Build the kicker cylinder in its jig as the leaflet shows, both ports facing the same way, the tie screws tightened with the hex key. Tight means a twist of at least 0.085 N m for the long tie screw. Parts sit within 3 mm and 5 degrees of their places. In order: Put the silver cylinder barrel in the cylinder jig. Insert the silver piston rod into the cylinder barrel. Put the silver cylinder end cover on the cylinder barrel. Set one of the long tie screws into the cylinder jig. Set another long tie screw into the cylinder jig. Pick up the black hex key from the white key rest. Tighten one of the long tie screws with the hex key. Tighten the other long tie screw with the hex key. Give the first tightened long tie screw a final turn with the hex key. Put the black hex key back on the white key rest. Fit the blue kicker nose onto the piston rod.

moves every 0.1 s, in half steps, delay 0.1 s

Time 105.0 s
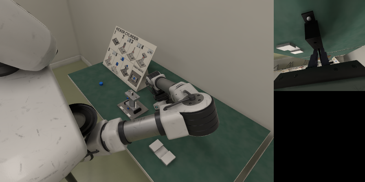C541 R548654367545571446577500563012e539578317

R500500500500500500508
hold
hold
hold
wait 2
R493494510
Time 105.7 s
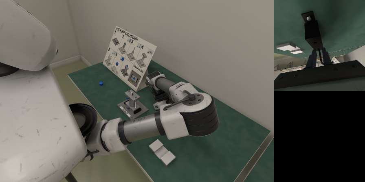C541 R548654367545571446577500563020e539578317

R485488520
R478484526
R477480528500496503503
R485474522504486507500
R494470514508478511500
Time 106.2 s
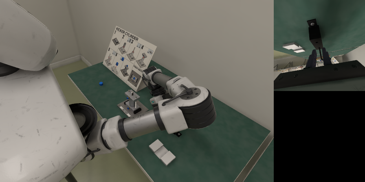C541 R543650373545572447576500565020e539576322

R500470506511474512500
R501474504512472513500
R501474504511472514500
R501472504510472513503
R501472504510472513500
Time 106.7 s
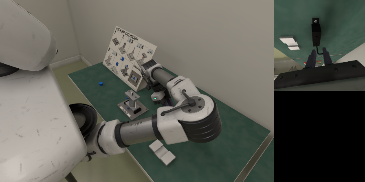C541 R543642375547582467557501582026e537573310

R500476503510472513500
R503486500505472514500
R504494496501472516500
R504498493500472517500
R506498492500472517500
